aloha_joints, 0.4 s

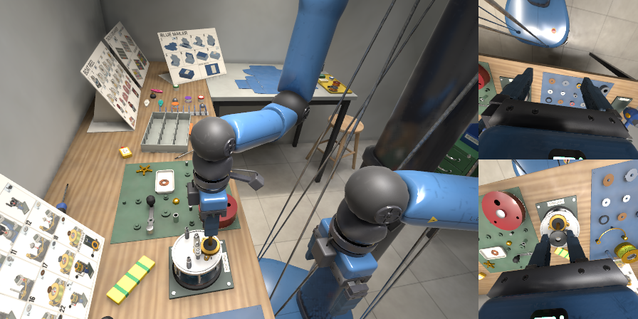R joints -42 3 104 0 -106 42, 352 33 177, 0 0 -100, -1 100 0, 34. L joints -10 -47 141 0 -94 10, 159 202 192, 0 0 -100, 0 100 0, 94. Torso joints 845. Base. Camera 407 399 645, -22 -76 -61, -97 21 9
[-0.175, -0.817, 2.456, 0.000, -1.639, 0.175, 1.00, -0.740, 0.046, 1.812, -0.002, -1.858, 0.734, 0.36, 0.845, 0.000, 0.000, 0.000]

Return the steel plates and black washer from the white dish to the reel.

[-0.172, -0.817, 2.456, 0.000, -1.639, 0.172, 1.00, -0.743, 0.036, 1.763, -0.002, -1.800, 0.737, 0.33, 0.845, 0.000, 0.000, 0.000]
